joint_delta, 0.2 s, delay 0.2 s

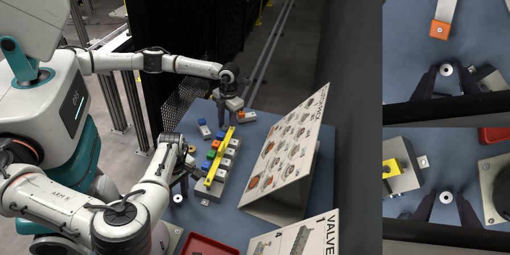R joints 96 34 -111 113 89 -73 -50, 391 -123 865, -1 0 -100, -78 -63 1, 48. L joints 76 20 -73 53 -108 91 62, 610 196 865, 0 0 -100, 52 -85 0, 48. Torso joints 368. Base. Camera 422 -597 1606, 4 74 -67, 99 -9 -4

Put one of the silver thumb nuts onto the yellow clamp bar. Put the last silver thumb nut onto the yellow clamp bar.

R501501499504496501504452 L501497499496500502499453 B500500500
